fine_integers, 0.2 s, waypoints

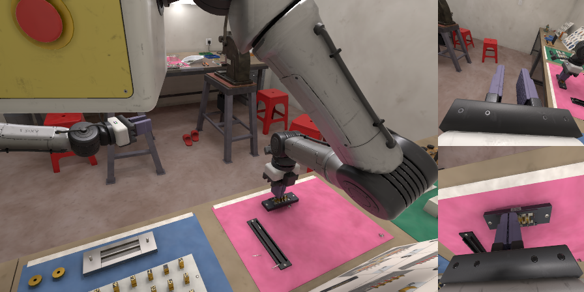R 235 -452 43, 0 0 -100, 34 -94 0, 1. L 371 -43 221, 56 -83 0, -83 -56 0, 24. Base. Camera -339 -189 554, 86 -11 -51, -10 -99 3
23492,-45239,4253,-30908,-5356,-25,65,37144,-4305,22098,16272,-8721,16297,2354,0,0,0

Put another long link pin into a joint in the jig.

23480,-45327,3853,-31030,-5134,10,0,37137,-4303,22098,16270,-8722,16297,2354,1,0,3
